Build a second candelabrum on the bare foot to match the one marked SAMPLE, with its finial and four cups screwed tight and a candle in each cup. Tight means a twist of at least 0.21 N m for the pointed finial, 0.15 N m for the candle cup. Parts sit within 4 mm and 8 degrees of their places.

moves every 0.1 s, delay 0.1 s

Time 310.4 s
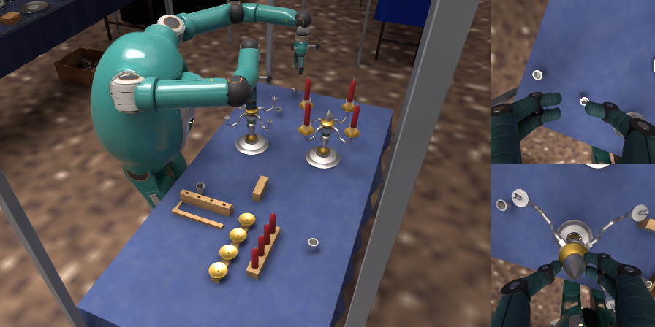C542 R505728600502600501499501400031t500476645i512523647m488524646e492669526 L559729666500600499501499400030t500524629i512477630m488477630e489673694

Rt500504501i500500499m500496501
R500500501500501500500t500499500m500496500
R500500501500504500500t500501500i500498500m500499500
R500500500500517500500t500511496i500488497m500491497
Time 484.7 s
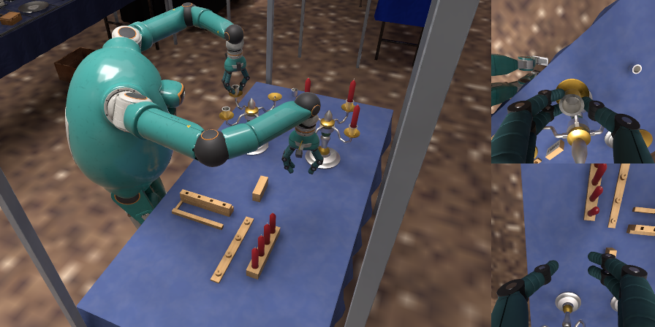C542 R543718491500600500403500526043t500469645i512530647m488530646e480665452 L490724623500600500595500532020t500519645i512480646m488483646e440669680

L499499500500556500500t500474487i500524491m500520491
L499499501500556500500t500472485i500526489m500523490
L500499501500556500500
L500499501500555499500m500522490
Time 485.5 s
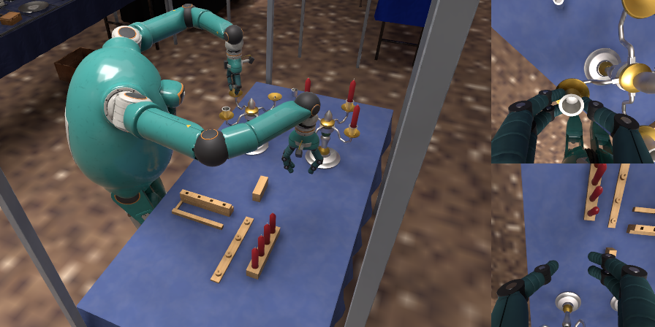C542 R543717491501600500403500526043t500469645i512530647m488530646e479664452 L488724623499600500523500403018t500518644i512481646m488484646e441670680

L502499501499556500500
L502499501499555500500
L502499501499555499500
L502499501499556499500
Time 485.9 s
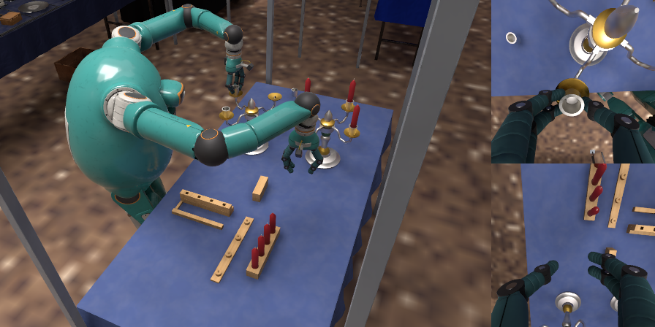C542 R543718491500600500403500526043t500469645i512530647m488530646e479665452 L488725624499600500443500418018t500518644i512481646m488484646e440671680

L503499500500556500500
L503499500500555500500
L503499499499556500500
L502499499499556500500e500497500
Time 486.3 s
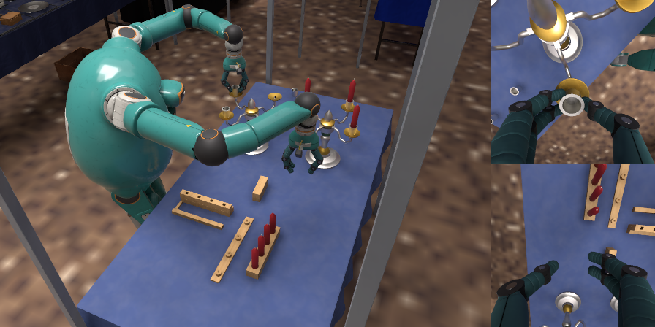C542 R543718491500600500403500526043t500469645i512530647m488530646e479664452 L488725624499600500401499487018t500518645i512481646m488485646e440671680

L502499499499552499500
L502499498500533500500
L501499498500512500500
hold
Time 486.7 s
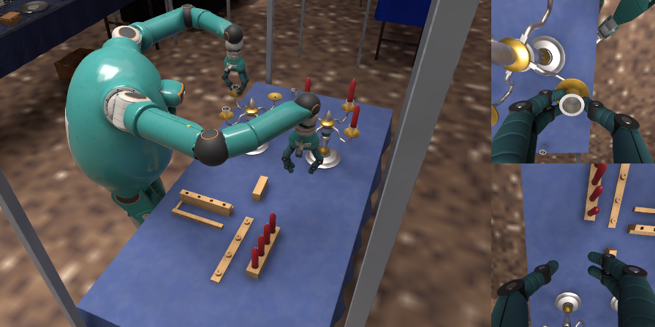C542 R543718491500600500403500526043t500469645i512530647m488530646e479664452 L489725625499600500411499545018t500518645i512481646m488485646e440671681

hold
Lt500485494i500513496m500511496
Lt500501500i500501500m500501500
Lt500501500i500499500m500499500
Lt500502500i500497500m500497500
Lt500502500i500496500m500496500
Lt500505500i500493500m500491500
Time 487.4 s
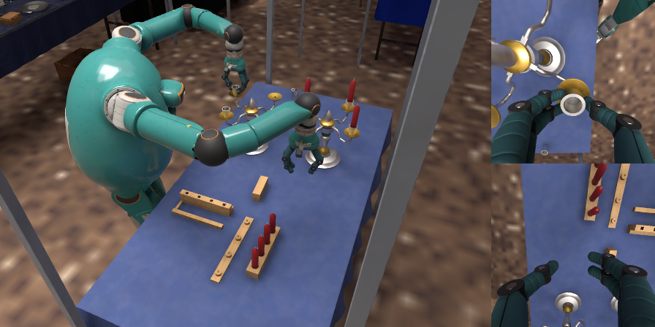C542 R543718491500600500403500526043t500469645i512530647m488530646e479664452 L489724625500600500411500546023t500521645i512480647m488484646e440671680

Lt500506500i500496500m500491500
Li500497500m500494500
Lt500502500m500497500
hold
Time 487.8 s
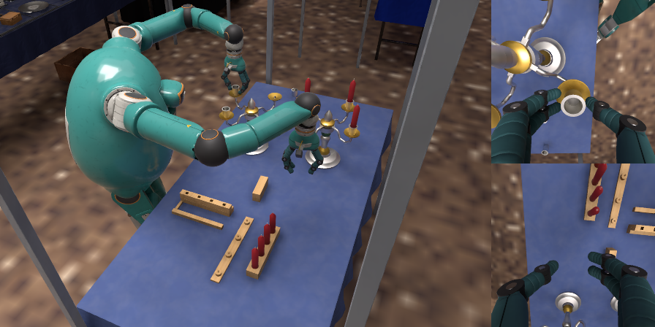C542 R543718491500600500403500526043t500469645i512530647m488530646e479665452 L489724624500600500411500546036t500527645i512474647m488474646e440671680

L500500500500490500500
L500500500500471500500
L499500500500457500500
L499500500500454500500
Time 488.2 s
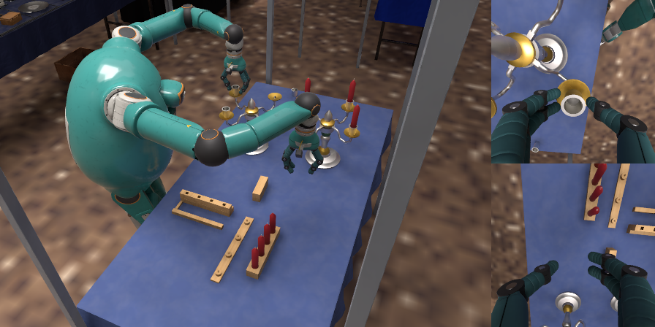C542 R543718491500600500403500526043t500469645i512530647m488530646e479665452 L489724624500600500404500527037t500528645i512474647m488474646e440671680

L499500499500454500500
L500500499500453500500
L500500499500453500500
L500500499500453500500
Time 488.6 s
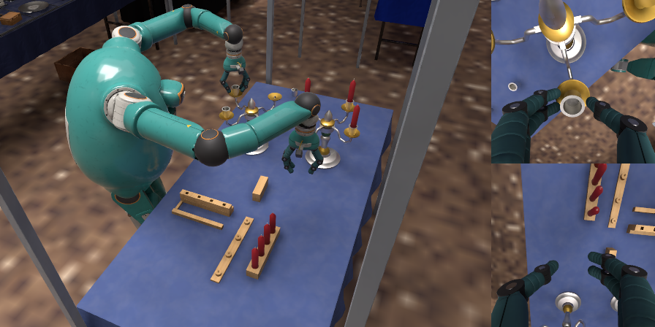C542 R543718491500600500403500526043t500469645i512530647m488530646e479664452 L488724624500600500409500459037t500528645i512474647m488474646e440671680

L500500499500453500500
L500500500500453500500
L501500500500453500500e500496500
L501500500500454500500
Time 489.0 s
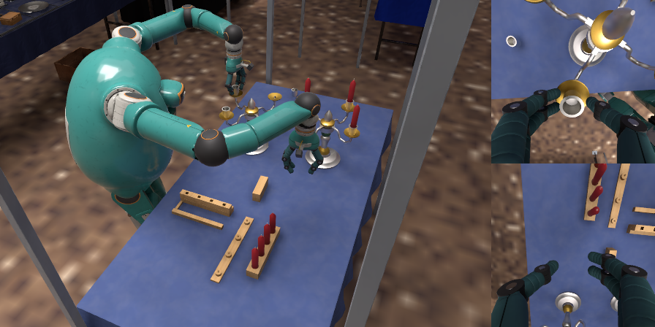C542 R543718491500600500403500526043t500469645i512530647m488530646e479664452 L488724623500600500458500409037t500528645i512474647m488474646e440671680

L501500500500464500500t500495500i500505500m500504500
L500501500500483500500
Li500505500m500504500
Lt500495500i500505500m500504500
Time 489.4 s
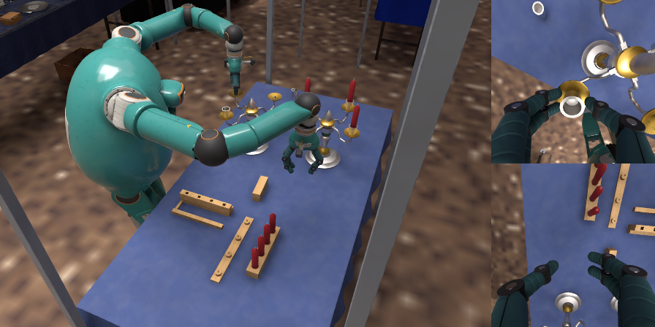C542 R543718491500600500403500526043t500469645i512530647m488530646e479664452 L489724623500600500506500400031t500525645i512477647m488476646e440670680

L500500499500501500500i500505500m500504500
Lt500496500i500505500m500504500
L500499500500502500500t500501500i500501500m500504500
Lt500489496i500509497m500508497
